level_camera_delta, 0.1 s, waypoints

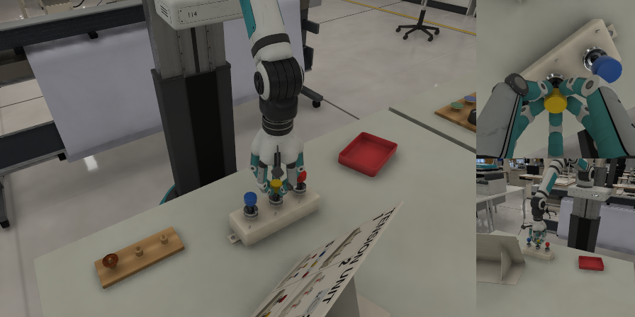R 60 522 574, 0 100 1, -52 0 86, 23, tips 0 -20 146, 19 -6 146, 12 15 146, -11 16 146, -19 -6 146. Camera 628, -3 61 79, 100 5 0

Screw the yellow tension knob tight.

R500500499500500500499t500500500i501500500m500501500r500501500l499500500
